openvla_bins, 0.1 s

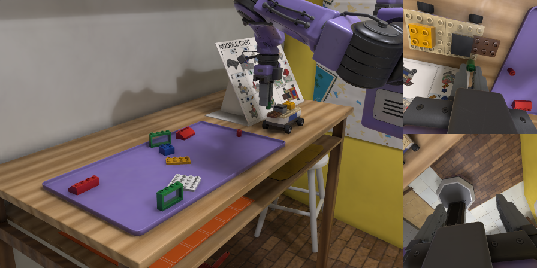R 574 -304 1225, -1 94 34, 87 -16 47, 94. L 207 -105 1285, -1 94 33, -59 26 -76, 14. Camera 424, 0 -94 -34

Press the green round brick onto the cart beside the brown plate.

128 128 128 128 128 128 255 128 128 128 128 128 128 0
